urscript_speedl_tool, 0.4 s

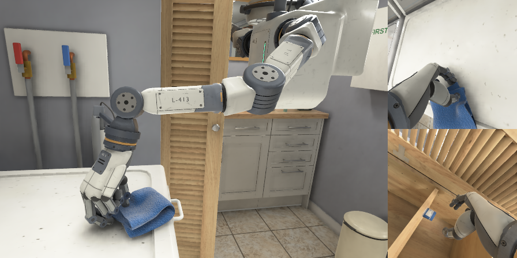R -143 86 1127, -98 12 -16, 16 1 -99, 59, tips 15 10 124, 24 84 126, 6 83 125, -10 40 66, -22 39 59. L -150 295 428, 23 94 25, 62 -34 71, 29, tips 15 -25 125, 24 -69 125, 7 -69 125, -10 -41 66, -21 -39 60. Camera 1256, 1 26 96, 100 -4 0

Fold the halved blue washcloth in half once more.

speedl(in_tool([0.000, 0.000, 0.000, 0.00, 0.00, 0.00]), a=5) # right
rq_move(98) # right
set_thumb([0.000, 0.000, 0.000]) # right
set_index([0.000, 0.000, 0.000]) # right
set_middle([0.000, 0.000, 0.000]) # right
set_ring([0.000, 0.000, 0.000]) # right
set_little([0.000, 0.000, 0.000]) # right
speedl(in_tool([0.001, 0.016, -0.006, 0.29, 0.00, 0.00]), a=5) # left
rq_move(216) # left
set_thumb([0.000, -0.009, 0.000]) # left
set_index([0.000, 0.014, 0.000]) # left
set_middle([0.000, 0.014, 0.000]) # left
set_ring([0.000, 0.000, 0.000]) # left
set_little([0.000, 0.000, 0.000]) # left
